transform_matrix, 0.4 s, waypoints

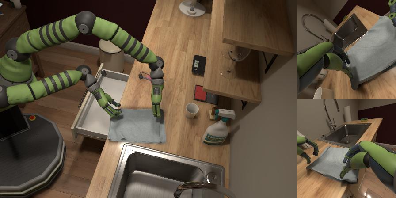R 495 558 975, 30 61 -73, 90 -44 1, 33, tips 15 17 147, 23 64 143, 6 65 143. L 609 728 973, 22 12 -97, -81 57 -12, 33, tips 15 -17 147, 23 -65 144, 6 -64 144. Camera 1200 161 2098, -48 40 -79, 54 84 10
right matrix: 0.313 0.900 0.304 0.495 0.662 -0.436 0.609 0.558 0.681 0.011 -0.733 0.975; gripper: 0.033; thumb: 0.015 0.017 0.147; index: 0.023 0.064 0.143; middle: 0.006 0.065 0.143
left matrix: -0.539 -0.813 0.223 0.609 -0.812 0.571 0.121 0.728 -0.226 -0.116 -0.967 0.973; gripper: 0.033; thumb: 0.015 -0.017 0.147; index: 0.023 -0.065 0.144; middle: 0.006 -0.064 0.144

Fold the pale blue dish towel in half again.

right matrix: 0.197 0.930 0.309 0.605 0.684 -0.356 0.636 0.510 0.702 0.086 -0.707 0.981; thumb: 0.015 0.016 0.147; middle: 0.006 0.064 0.143
left matrix: -0.548 -0.820 0.166 0.685 -0.776 0.572 0.267 0.663 -0.314 0.017 -0.949 0.973; thumb: 0.014 -0.017 0.147; middle: 0.006 -0.065 0.144
